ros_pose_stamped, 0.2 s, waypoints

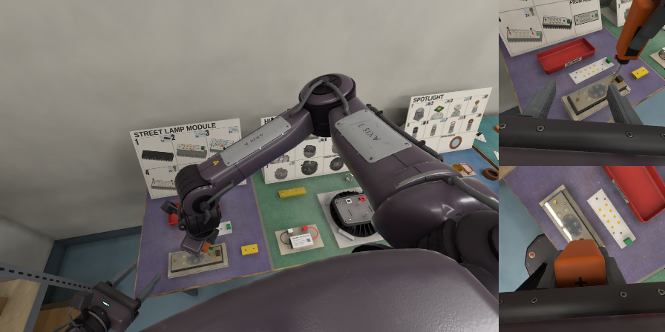R 352 34 210, 15 17 -97, 75 -66 0, 42. L 322 192 205, 62 -60 -51, -70 -71 -1, 68. Base. Head -22 53. Camera 120 -26 818, 56 -23 -80, -37 -93 0
right_pose: {position: {x: 0.3520, y: 0.0340, z: 0.2098}, orientation: {x: -0.906, y: -0.408, z: -0.104, w: 0.045}}
right_gripper: {position: 0.0419}
left_pose: {position: {x: 0.3221, y: 0.1919, z: 0.2053}, orientation: {x: 0.803, y: -0.332, z: 0.459, w: 0.184}}
left_gripper: {position: 0.0680}
base: {forward: 0.0000, left: 0.0000, turn_left: 0.000}
head: {pan: -0.384, tilt: 0.925}

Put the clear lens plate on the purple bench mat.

right_pose: {position: {x: 0.3521, y: 0.0325, z: 0.2019}, orientation: {x: -0.906, y: -0.409, z: -0.101, w: 0.043}}
right_gripper: {position: 0.0316}
left_pose: {position: {x: 0.3361, y: 0.1776, z: 0.1872}, orientation: {x: 0.768, y: -0.443, z: 0.410, w: 0.213}}
base: {forward: -0.0002, left: 0.0002, turn_left: 0.000}
head: {pan: -0.382, tilt: 0.923}
